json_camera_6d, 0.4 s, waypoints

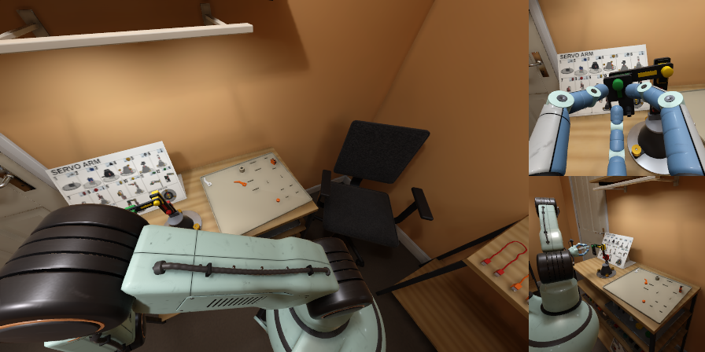R -413 169 529, -42 -70 58, 73 12 68, 26, tips 0 -21 146, 18 11 146, -18 11 146. Base. Head -48 48. Camera 1553, 0 -67 -74
{"arm": {"position": [-0.413, 0.169, 0.529], "rotation": [0.543, -0.707, -0.453, 0.725, 0.123, 0.678], "gripper": 0.026, "thumb": [0.000, -0.021, 0.146], "index": [0.018, 0.011, 0.146], "middle": [-0.018, 0.011, 0.146]}, "base": [0.000, 0.000, 0.000], "head": [-0.839, 0.839]}

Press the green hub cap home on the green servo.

{"arm": {"position": [-0.412, 0.167, 0.524], "rotation": [0.544, -0.706, -0.453, 0.726, 0.124, 0.677], "gripper": 0.044, "thumb": [0.000, -0.033, 0.146], "index": [0.029, 0.017, 0.146], "middle": [-0.029, 0.017, 0.146]}, "base": [0.000, 0.000, 0.000], "head": [-0.839, 0.839]}
